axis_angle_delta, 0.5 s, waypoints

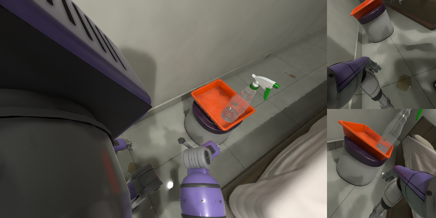R 472 95 273, 0 0 -100, 100 0 0, 96, tips 15 -12 123, 21 106 124, 4 106 125, -13 107 122. L 116 306 202, -23 -9 -97, -96 -17 24, 96, tips 15 12 123, 21 -106 124, 4 -106 125, -13 -107 122. Head 60 58. Camera 233 60 904, 27 46 -85, 87 -50 0

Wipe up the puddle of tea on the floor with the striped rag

left position: -18.1 -4.2 -3.9; rotation: -0.23 0.78 0.58 24.2; middle: 0.0 0.0 0.0
head: 0.1 0.0
